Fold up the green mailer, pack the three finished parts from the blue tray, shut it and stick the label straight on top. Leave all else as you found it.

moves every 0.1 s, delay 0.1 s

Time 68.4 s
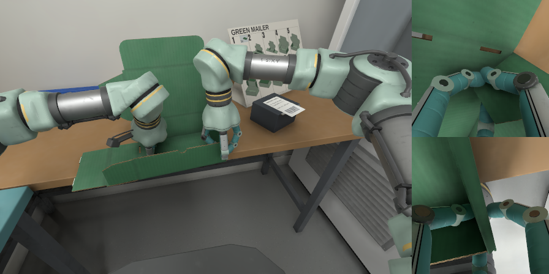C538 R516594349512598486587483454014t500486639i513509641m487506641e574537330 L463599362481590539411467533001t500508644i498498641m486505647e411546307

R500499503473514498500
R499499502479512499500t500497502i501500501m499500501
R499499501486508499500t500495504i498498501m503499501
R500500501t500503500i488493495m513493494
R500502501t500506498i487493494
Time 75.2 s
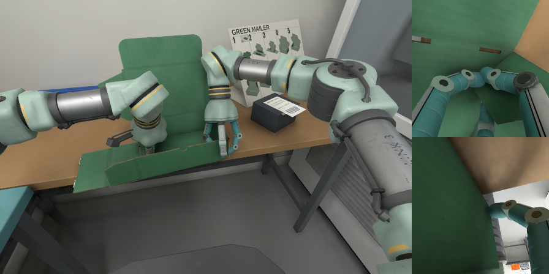C538 R516597353506591459583473451022t500480643i514512642m485512642e564541332 L463599361481590539411468533001t500508644i498498641m486506647e411546307

R501491496532491514500t500501500i501502501
R501492496532490515500t500503499m503501499
R501495496532490515500t500505498m502501499
R501496497531489515500t500506497m502502499
R501497497528490514500t500506497m500502500
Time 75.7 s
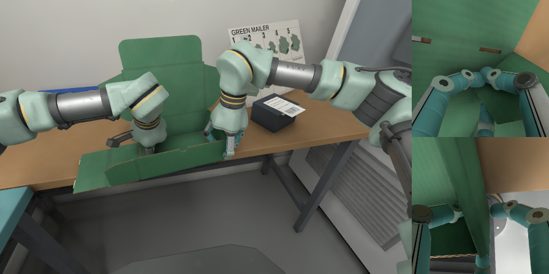C538 R516595352487599508591515462022t500481643i515514643m488513641e590544326 L462599361481590539411467533001t500508644i498498641m486506647e411546307

R501497497523492511500t500506497m499502501
R501498498516495508500t500492504i505497504m488500506
R501499499t500490505
Ri503497503
R501501500i498497501
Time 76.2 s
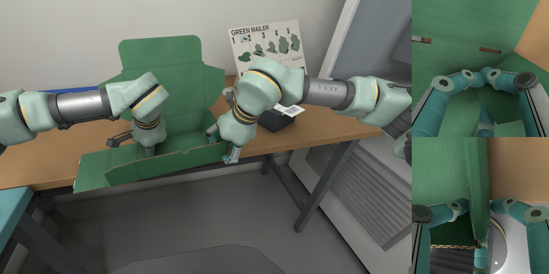C538 R516594352475593529591532475034t500474646i520512646m477514646e598548323 L462599362481590539411467532001t500508644i498498641m486506647e411546307

Ri496497500
Ri496497500
Ri495497500
Rt500504499i496498498m504497499
Rt500512495i487493492m514492494
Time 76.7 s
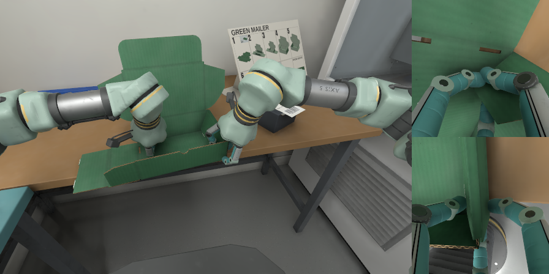C538 R516594352475593529591532475032t500473647i516509647m477514647e599548323 L462599362481590539411467532001t500508644i498498641m486506647e411546307

Rt500515494i483491490m518490492
Rt500510496i488493493m510494495
Rt500506498i486492492m511494494
Rt500504499i484491490m514494493
Rt500506497i481489487m516493491
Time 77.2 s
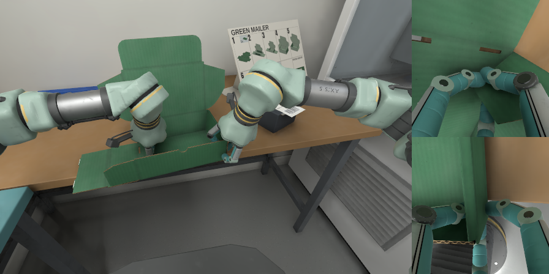C538 R516595352476593528591532474016t500484643i512507645m484508644e599548323 L462599361481590539411467532001t500508644i498498641m486506647e411546307

Rt500508496i479488485m518492490
Rt500509495i476487483m520492488
Rt500509496i475487482m522492487
Rt500507497
Rt500506497i475488481
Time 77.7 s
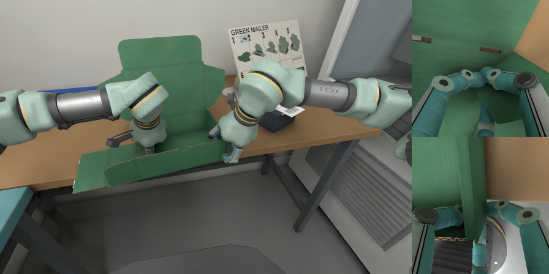C538 R517595352476593528591532474011t500488642i511506644m485507643e599548323 L462599361481590539411467532001t500508644i498498641m486506647e411546307

Rm522493486
Rm523493486 L501514498
Rm523494486 L501511498
Rt500505497 L500507498
L499500497497502499500
R497497500501499500500i475487481m523494486 L495495495498504499500
L489494491498508499500
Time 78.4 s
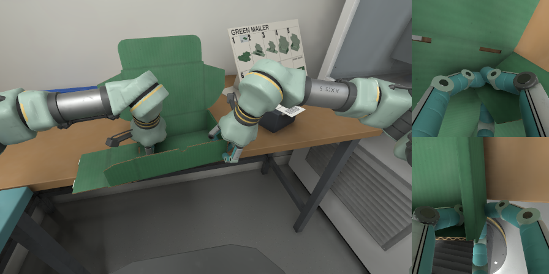C538 R517595352476593528591531474010t500488642i510507644m487508642e599548322 L462599361481591537411468534001t500508645i498498641m486506647e410545306

Rm519494488 L485493488499511499500
Ri478487483m517494490 L485494488500511500500
Rt500509495i481488484m513494491 L488495491500508500500t500482489i486512487m535509476
Rt500511495i482489485m512495493 L493496495t500493494i496506494m524503485
Rt500512494m511495493 L496495497500502500500t500509500i513496503m505493496
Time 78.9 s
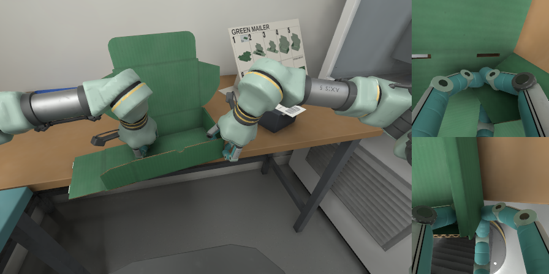C538 R516594352476593528592532475006t500483643i506505642m493507640e599548322 L458597357486591539416469545000t500506644i498497641m486505647e403545302

Ri483489486m510495494 Lt500515501i522491505m492486499
R501499499 L499494497500500500500t500517503i521491506m490484500
Ri483488486 L500488493499499499500t500515503i516492504m488485501
Rt500512494 L501477489499498497500t500506501i507497501m495493501
Ri484488486 L504460486500497493500
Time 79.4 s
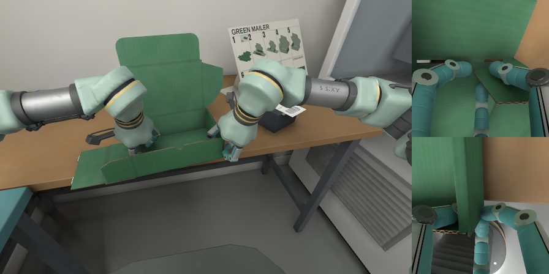C538 R516594352476593528592531475006t500484643i505505642m493507640e599548322 L457595356487591538417469546031t500524646i520489646m479489646e402544301

Rt501513493i484487486m510495494 L511448487500496487500m502501500
L521444494502495479500t500499500
Rt501513493m509495495 L532450503501495473500t500498500i498500500
Rt501513493 L543464515498495468500t500495498i494503498m505503498
L551477524494497465500t500500501i500500501m500500501
